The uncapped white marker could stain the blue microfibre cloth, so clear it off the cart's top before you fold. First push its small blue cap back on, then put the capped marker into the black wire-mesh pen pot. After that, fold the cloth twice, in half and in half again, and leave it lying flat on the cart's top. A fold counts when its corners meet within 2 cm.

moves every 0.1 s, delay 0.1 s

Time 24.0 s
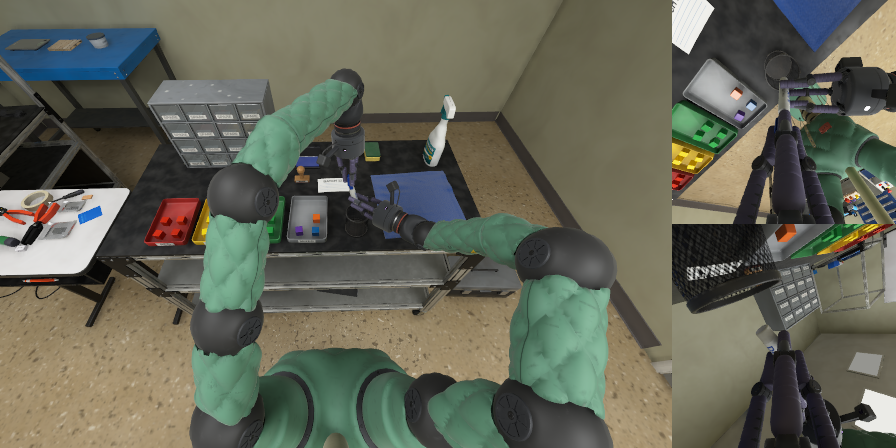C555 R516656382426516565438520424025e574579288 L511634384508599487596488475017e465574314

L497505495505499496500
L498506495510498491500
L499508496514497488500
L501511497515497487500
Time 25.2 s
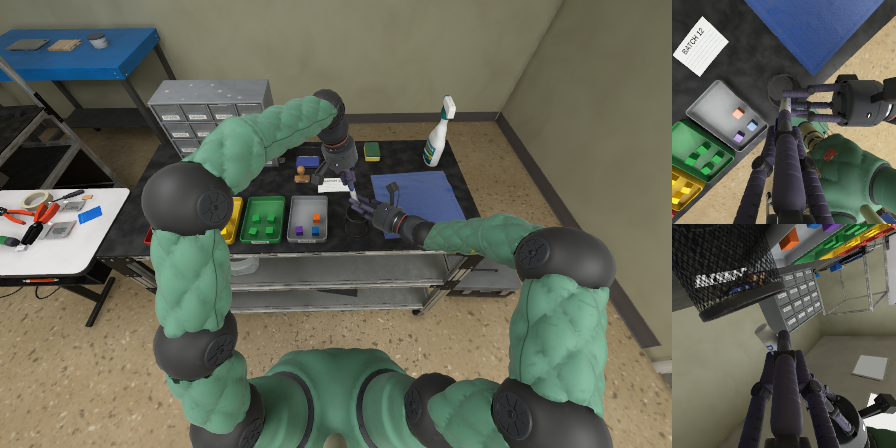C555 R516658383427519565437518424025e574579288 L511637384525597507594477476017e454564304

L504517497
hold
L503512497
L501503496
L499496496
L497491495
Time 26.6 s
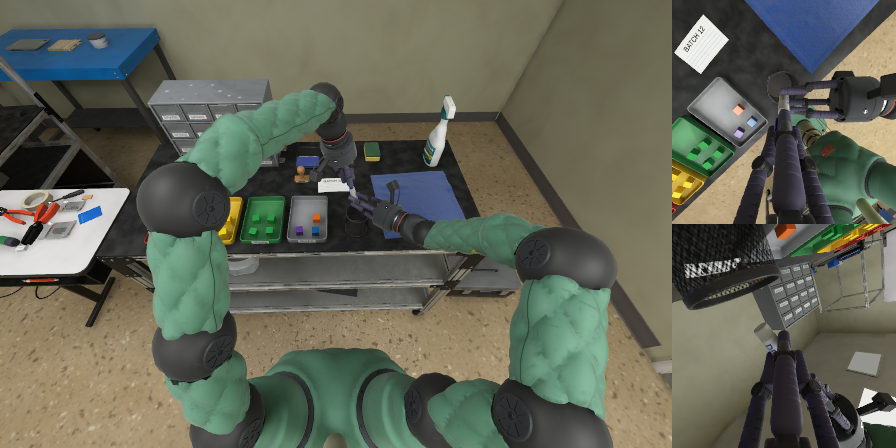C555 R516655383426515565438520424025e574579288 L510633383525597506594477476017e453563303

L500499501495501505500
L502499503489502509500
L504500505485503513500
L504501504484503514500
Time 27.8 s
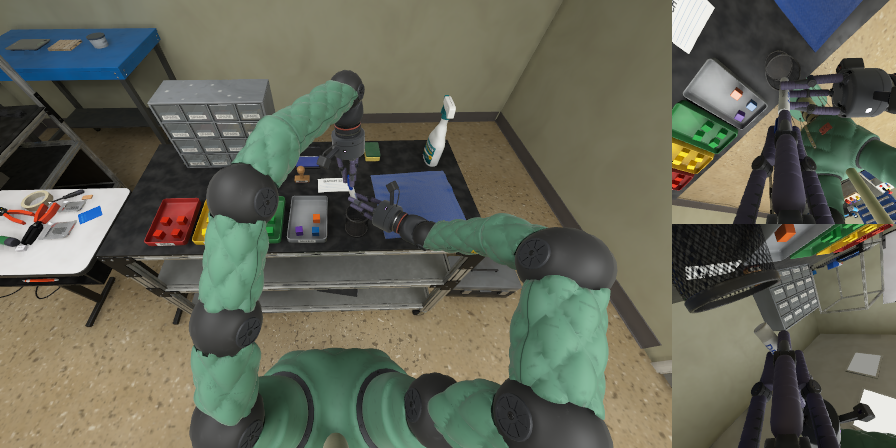C555 R516656382425516565438520424025e574579288 L511635384509599488596488475017e464573313

L499505497514497487500
L499505497516497486500
L501509498512497490500
L502511499
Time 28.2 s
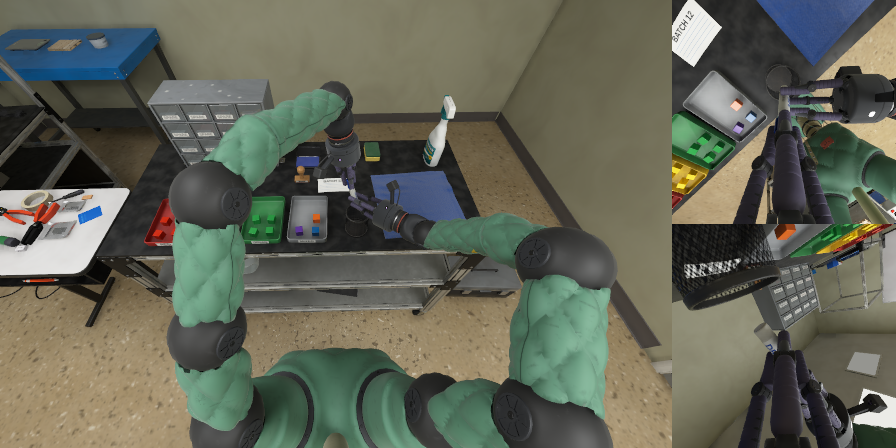C555 R516655383425515565438520424025e574579288 L511637384522598502595479475017e455565305

L503511500
L503512500
L503510500
hold
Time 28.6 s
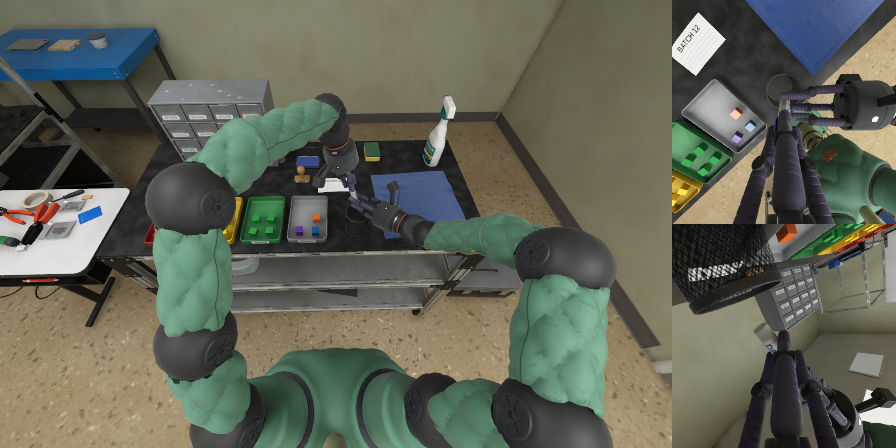C555 R516657383426517565438519424025e574579288 L511640384525597506594477476017e454565305

hold
L502507499
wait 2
L500501499
L499496498
L498492498
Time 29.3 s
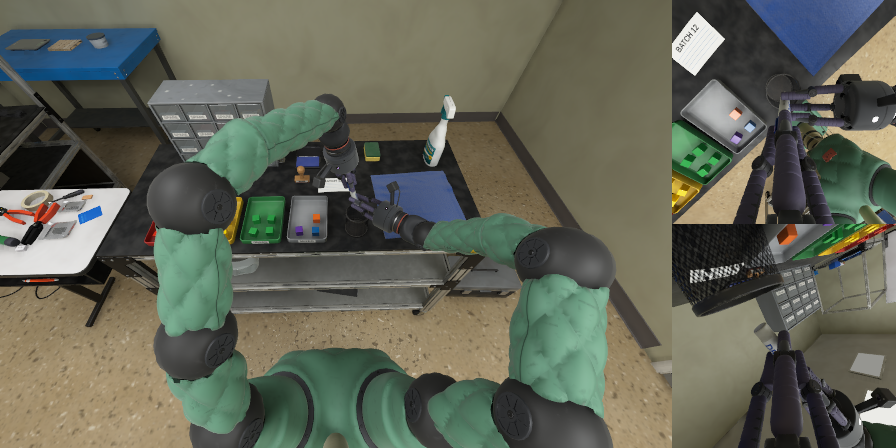C555 R516656383426516565438519424025e574579288 L511639384525597506594477476017e454565304

L498490498
hold
hold
hold
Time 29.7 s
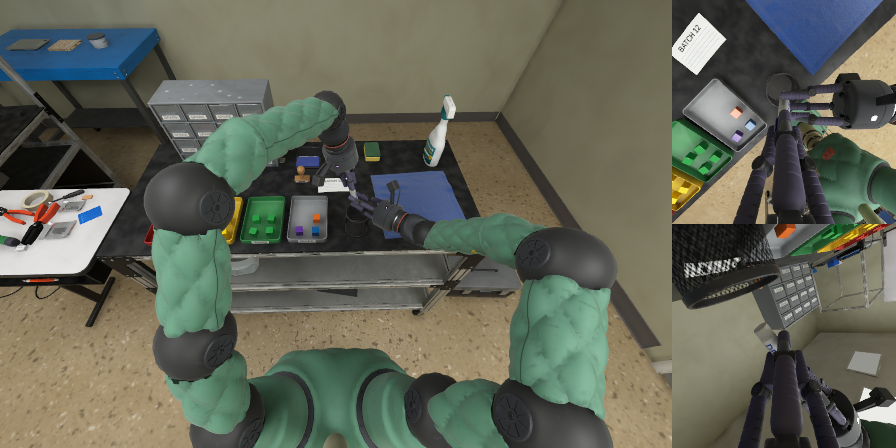C555 R516655383425515565438520424025e574579288 L511638384525597506594477476017e454564304

hold
L499498499
R499501498499500499521 L500500499
L500501499
hold
R499499499
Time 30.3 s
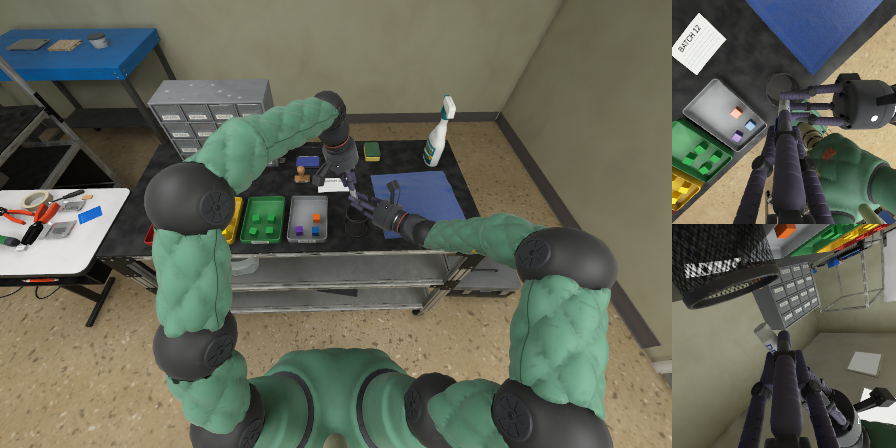C555 R516655383426516565438520424027e574578288 L511638384525597506594477476017e454564304

hold
hold
R501498498
R508496491
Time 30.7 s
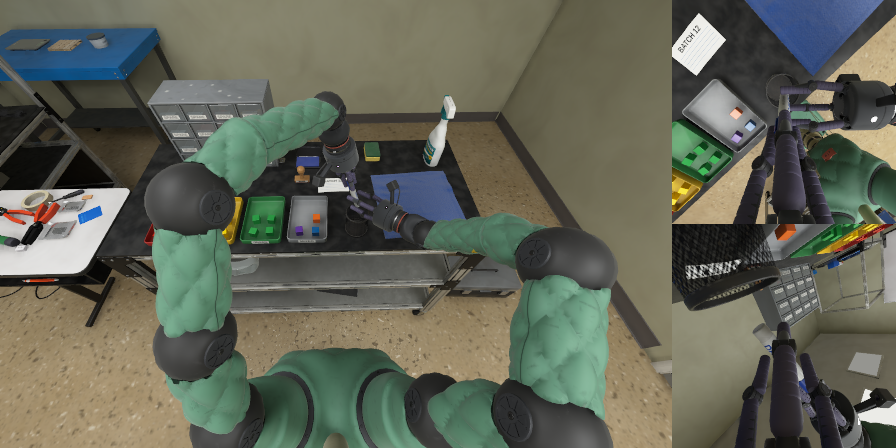C555 R516655383426516565438520424046e574578288 L511638384525597506594477476017e454564304

R517495484
R527495478
R532498476501500498500 L498498499
R537505481501500492500 L495499499
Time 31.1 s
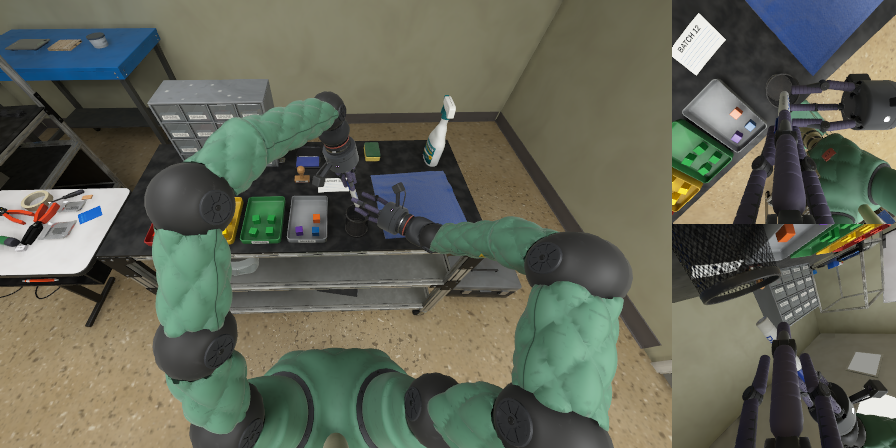C555 R522654378426516565438520424046e577576283 L511638384525597506594477476017e454564304

R538512488501501486500 L491499499500500501500
R541520495501501481500 L485500499500500502500
R543523499502501478492 L481500499499501503500
R545525500502501477500 L476500499499501504500
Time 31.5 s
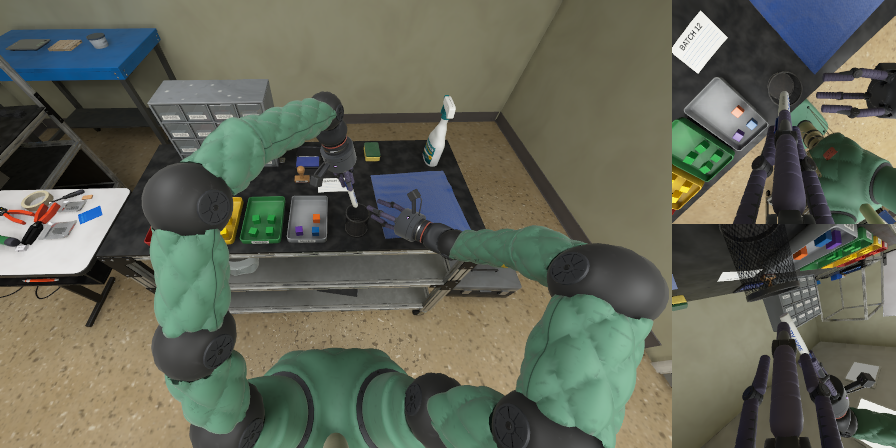C555 R536660374430528566442532425046e580575279 L507639384523597506595479476017e452564304

R547525501502500476486 L473501498499500504500
R549524501502501476500 L475501499499500506500
R551522502502501476500 L480502499498500507500
R553521502502501477500 L492502499498500509500
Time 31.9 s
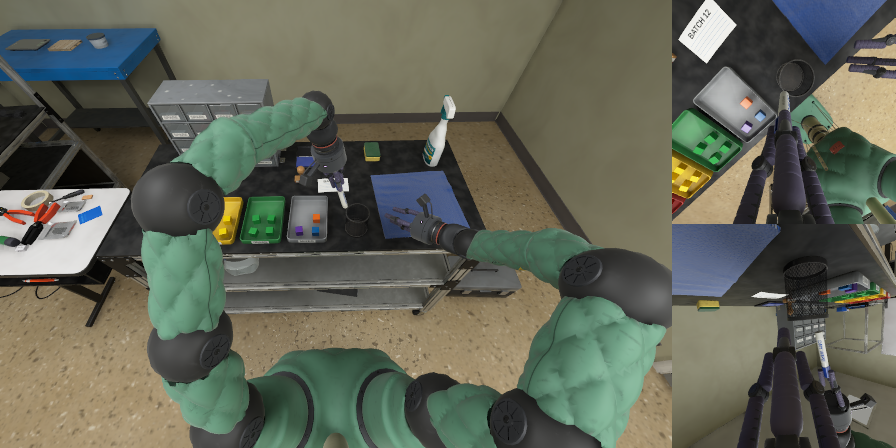C555 R550667375439542567451546426032e582575277 L500639384519598505595483476017e450564304

R555519502501501477500 L503502500498500509500
R557518502501501477500 L515501500498500509500
R558516502502501476500 L522500500498501508500
R558514502502501476500 L527500500499500506500
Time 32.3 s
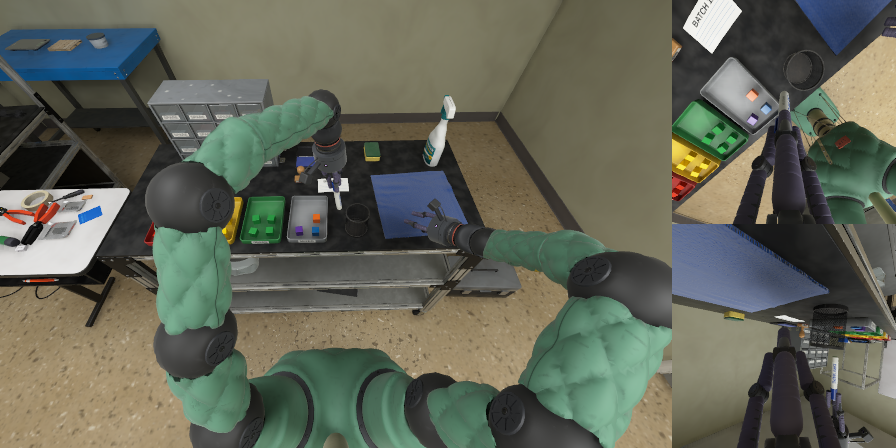C555 R568674375452555568464558427032e585575277 L502640384509600502597492476017e456566307

R557512501502501477500 L528500500499500505500
R549509501501501481500 L528499500
R539506501501501485500 L526499500500500503500
R524503500 L524499500
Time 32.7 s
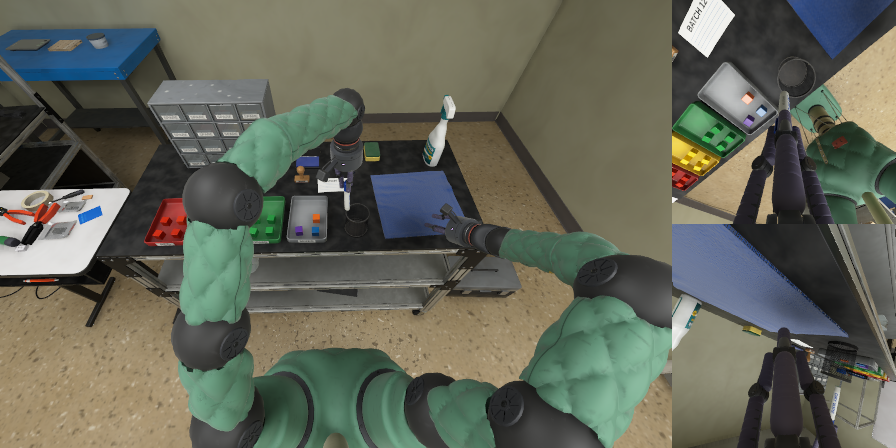C555 R587679376468564570480567429032e587576276 L512641385503600501597498476017e464570310

R511500500500501495500 L520499499500500502500
L515498499
R499498499500500499500 L511498499
hold
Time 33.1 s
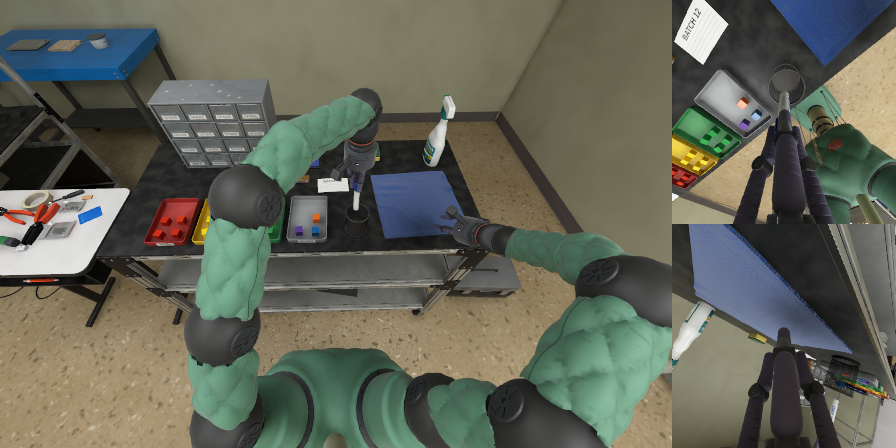C555 R590680376471565570482568429032e587576276 L518641385501600501597499476017e469572311

L503499499500500500500
hold
hold
hold
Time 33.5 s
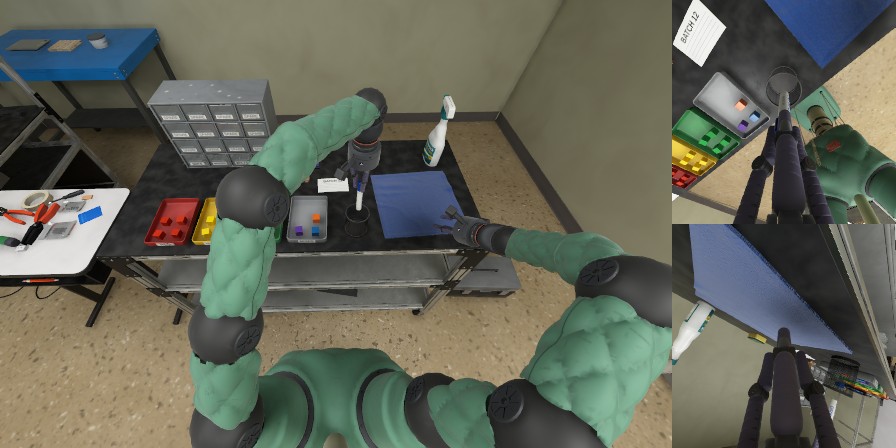C555 R590680376471565570482568429032e587576276 L519641385501600501597500476017e470572311

R509499499500500496500 L497509499499501501500
R520501500501500492500 L496521498
R534502501501501487500 L496536498
R544504501502501484500 L498544499
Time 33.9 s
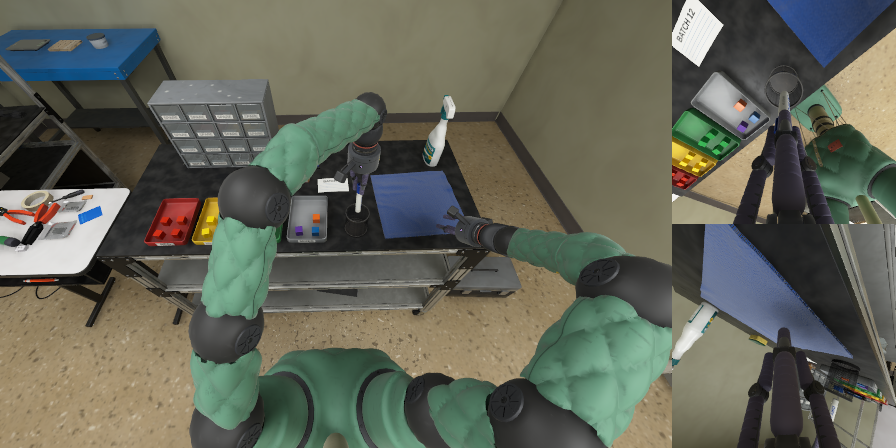C555 R596680376475567570487569429032e587577276 L518647385500600500597500475017e470574313

R551502501502501482500 L498548499
R552502501502501481500 L499548498
R545500501501501483500 L499540498
R535499500501501487500 L499531499
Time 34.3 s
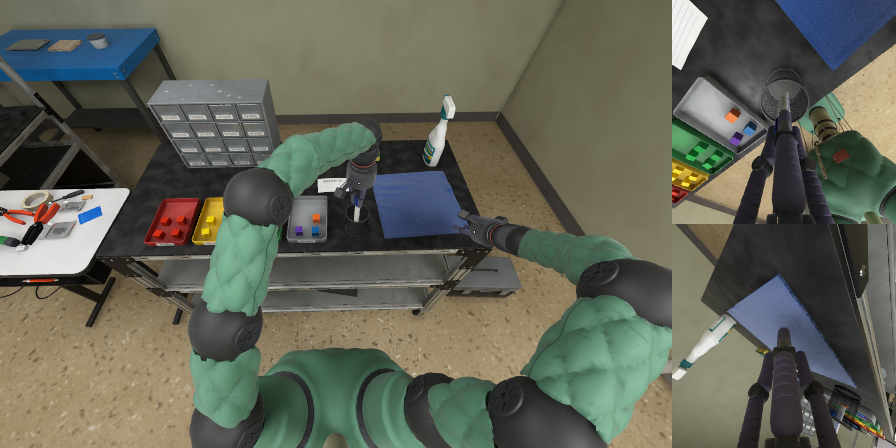C555 R613682377491569572502572431032e589579276 L518664385500600500597500475017e470577315

R521498500 L498522499
R510498499500500496500 L498517499500500500527
L499510498
R500498499500500499500
